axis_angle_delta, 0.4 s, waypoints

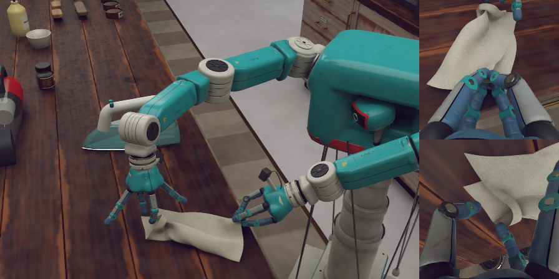R 661 -400 42, 16 13 -98, 53 82 20, 32, tips 0 -23 123, 93 0 112, 0 22 123, -95 0 110. L 564 -211 37, 44 -75 -49, -44 -66 62, 0, tips 0 5 124, 7 0 127, 0 -6 126, -6 0 125. Camera 1320 116 819, -73 -39 -57, -48 88 0

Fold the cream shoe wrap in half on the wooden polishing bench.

right position: -0.1 -0.1 -2.1; gripper: 3.3; thumb: 0.0 0.0 0.0; index: 0.4 0.0 -0.4; middle: 0.0 0.1 0.0; ring: -0.2 0.0 -0.2
left position: 0.0 0.0 0.0; thumb: 0.0 -1.3 -0.7; index: -2.3 0.0 -1.4; middle: 0.0 2.2 -1.4; ring: 2.0 0.0 -1.3
